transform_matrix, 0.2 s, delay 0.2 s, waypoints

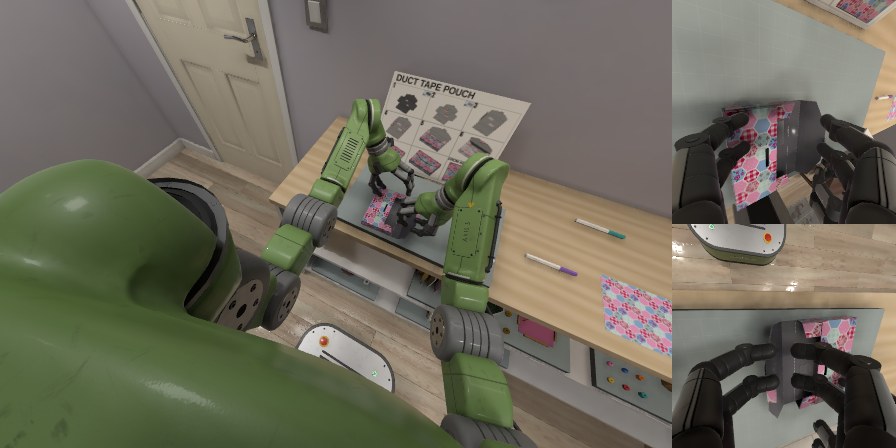R 509 19 71, -2 33 -95, -5 94 33, 13, tips 19 -14 131, 18 14 131, -18 15 131, -18 -13 130. L 605 104 82, 4 -51 -86, 5 -86 51, 79, tips 19 48 147, 18 -47 147, -18 -48 146, -18 48 147. Base. Camera 91 34 648, 46 26 -85, 49 -87 0
right matrix: -0.999 -0.052 -0.016 0.509 -0.055 0.944 0.326 0.019 -0.001 0.326 -0.945 0.071; gripper: 0.013; thumb: 0.019 -0.014 0.131; index: 0.018 0.014 0.131; middle: -0.018 0.015 0.131; ring: -0.018 -0.013 0.130
left matrix: 0.998 0.052 0.035 0.605 0.062 -0.857 -0.512 0.104 0.004 0.513 -0.858 0.082; gripper: 0.079; thumb: 0.019 0.048 0.147; index: 0.018 -0.047 0.147; middle: -0.018 -0.048 0.146; ring: -0.018 0.048 0.147
base: 0.000 0.000 0.000

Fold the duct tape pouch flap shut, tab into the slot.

right matrix: -0.999 -0.040 -0.024 0.507 -0.047 0.897 0.440 0.002 0.004 0.441 -0.898 0.063; gripper: 0.026; thumb: 0.019 -0.021 0.131; index: 0.018 0.020 0.131; middle: -0.018 0.021 0.131; ring: -0.018 -0.021 0.131
left matrix: 0.998 0.054 0.028 0.603 0.061 -0.850 -0.523 0.102 -0.005 0.524 -0.852 0.072; gripper: 0.081; thumb: 0.019 0.047 0.147; index: 0.018 -0.049 0.147; middle: -0.018 -0.064 0.146
base: 0.000 0.000 -0.001
